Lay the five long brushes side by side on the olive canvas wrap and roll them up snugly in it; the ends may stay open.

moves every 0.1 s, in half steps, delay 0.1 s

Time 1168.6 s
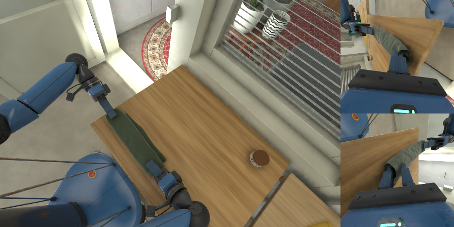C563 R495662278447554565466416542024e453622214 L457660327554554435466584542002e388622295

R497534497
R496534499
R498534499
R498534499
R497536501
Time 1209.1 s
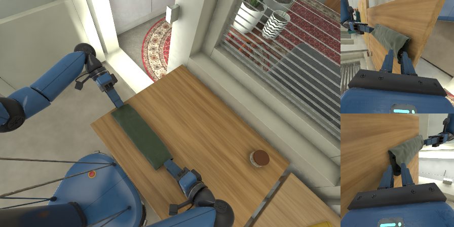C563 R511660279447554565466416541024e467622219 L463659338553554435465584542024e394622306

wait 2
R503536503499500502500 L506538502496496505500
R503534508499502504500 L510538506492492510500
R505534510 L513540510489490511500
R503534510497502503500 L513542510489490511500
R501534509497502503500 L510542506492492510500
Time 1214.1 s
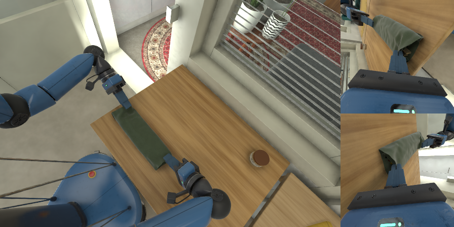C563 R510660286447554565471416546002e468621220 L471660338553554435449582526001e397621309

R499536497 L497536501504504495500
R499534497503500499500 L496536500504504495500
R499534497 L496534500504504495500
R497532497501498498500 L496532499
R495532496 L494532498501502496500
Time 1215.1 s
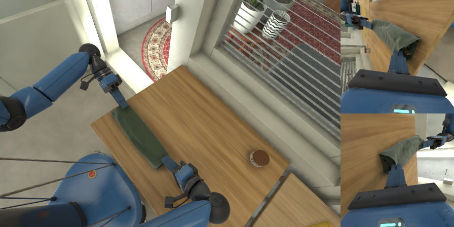C563 R507657283446554565469416544002e465622219 L468657337553554435457583535001e395622307

R490544492 L490542492502504494500
R492544493503498499500 L492544493504504495500
R492544493 L493544495503504497500
R493544495501498498500 L495544496503504497500
R497544497 L497542497504504495500
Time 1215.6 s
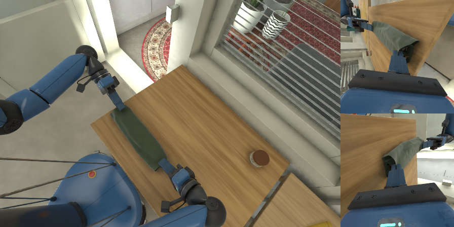C563 R505658281447553565467415542002e462622218 L465658335553554435461584538001e393622304

R497542497 L497542497504504495500
R498542499501498498500 L499542497503504497500
hold
L500540500501500498500
hold
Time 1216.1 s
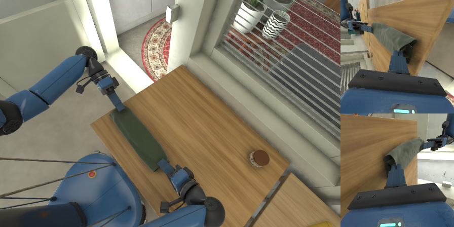C563 R505659281446554565465416541002e462622218 L465659334553554435465584542001e393622304

hold
R497540497 L496540499
R494542493503500499500 L493542497503502499500
R494544493 L493542495
R496544494503498499500 L493542495501502498500
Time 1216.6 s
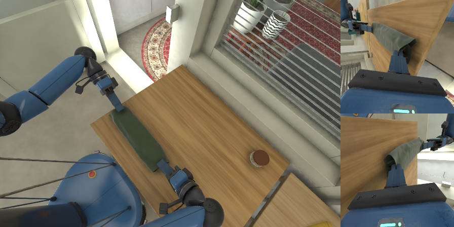C563 R504660280447554565465416541002e461622217 L464659334553555435466584543001e393622303

R494544493501498496500 L493544495501502496500
R494544493501498496500 L493544495
R495546496 L493544495
R494546498500500500514 L495544496500502500514
R496542500500500500507 L500540496500502500507
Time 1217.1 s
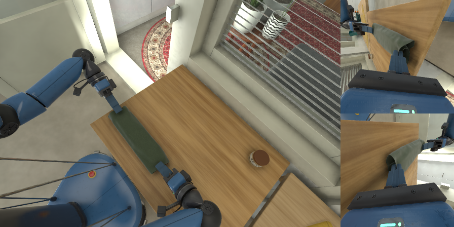C563 R502661279447554565463416539002e459622217 L462660333553554435468584543001e392622302

R497536501500500500514 L501536496500500500514
R497534501 L501534496
R497534501500500500511 L501532498500500500512
R503536499 L499534502
R507540494500500500504 L496538505500500500515
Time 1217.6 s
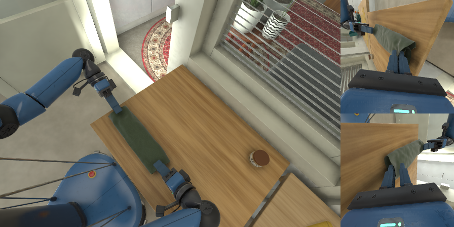C563 R502660279447554565463416539018e458622216 L462659332553554435468584544014e391622301

R509542493 L495540507
R509542495 L495542507
R509540495503496499500 L493542506503502497500
R511540494504494495500 L493542506504504495500
R515542495505496493500 L493544508505506493500
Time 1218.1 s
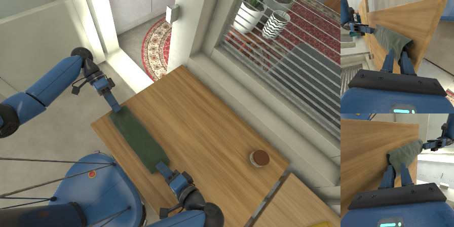C563 R504661277446553565462416537021e460622217 L461659334553554435470584545022e392622302

R514542497504496495505 L493544508505506493505
R507542498 L496542505503502497500
R502542501501500498500
R500540500
L500538500500500500505
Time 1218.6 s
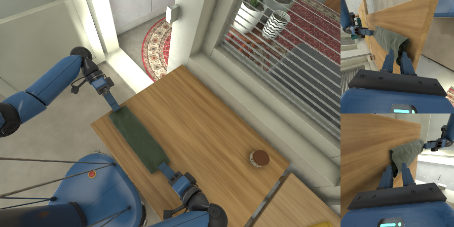C563 R507661277447554565458416535026e463622218 L460660335553554435474584548027e392622302

L500538500500500500497
hold
hold
R497542501504494495503 L500544496503502499500
R496544505508490490500 L500546489504504495500
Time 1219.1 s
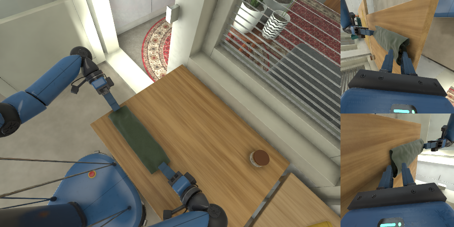C563 R506661277447554565457416534026e462622218 L460660335553554435474584548024e392622302

R496544505509490488500 L503546488505506493500
R496544505509492488500 L502546490505506493500
R496542505508494490503 L501546492504504495500
R494542504507494494494 L503544493503502497500
R494542504504496495500 L502540494503502497500
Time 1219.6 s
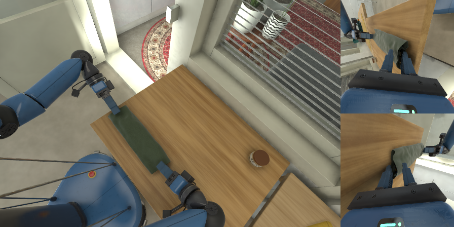C563 R505662278447554565447419523029e462622218 L460662332553554435480583553024e391622301

R496542505503498497500 L502538494
R496540505501498496500 L504540495501502498500
R496540505501498498500 L504540495
R496540505 L504540495
R496538505 L502540494
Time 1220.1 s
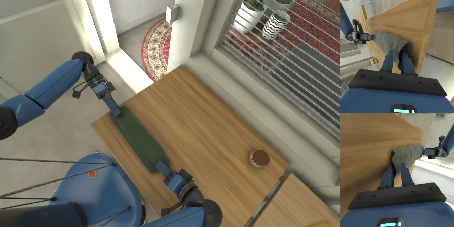C563 R504663279446554565444419521023e461622217 L461661331553554435482582554024e391622300

R497538503501498498500 L502538494
R497540503 L504538495
R497538503 L502538494
R497536501 L501538496501502498500
R497534501 L501536498503502497500
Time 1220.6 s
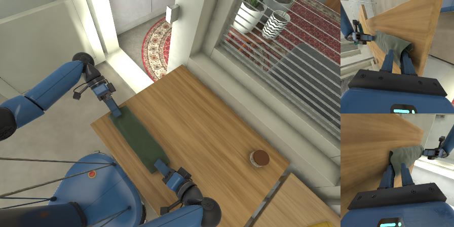C563 R503663280446554565444420520023e461622217 L462661329553554435483582554024e390622299

R497534501 L499536497503502497500
hold
R500538500 L500538500
hold
hold
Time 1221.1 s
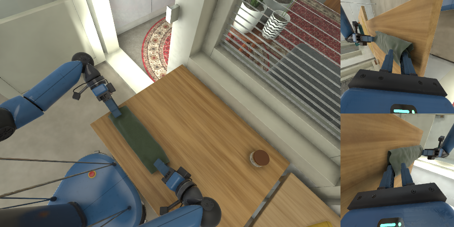C563 R503662280446554565444420520023e460622217 L462661329553554435485582556024e390622299

hold
R496538499 L501540498
R494536500
R493536502 L501538498
R492536503 L501538498
R494538504
